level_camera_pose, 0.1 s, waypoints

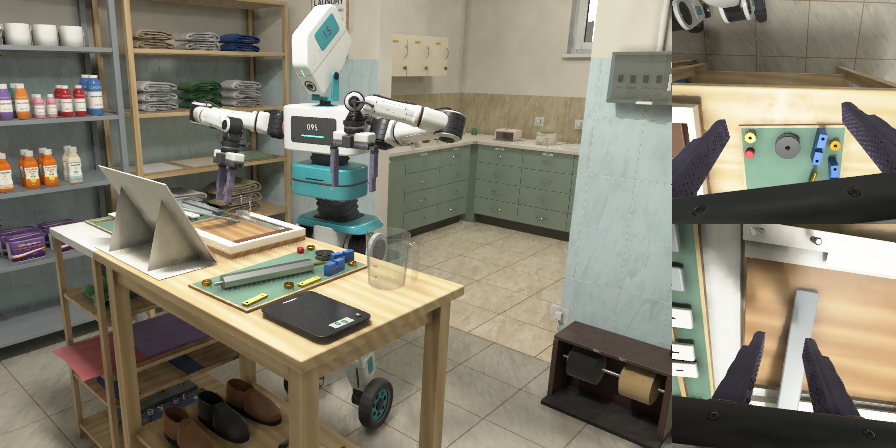R -402 457 2013, -15 98 -12, 69 1 -72, 43. L 57 357 1765, 0 100 0, 82 0 -57, 128. Base. Camera 572, 0 26 96, 100 -1 0
R399614753485598488569501428043 L514589691500600500582500443128 B500500500

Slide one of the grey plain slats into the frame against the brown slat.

R400619748477595479569501428043
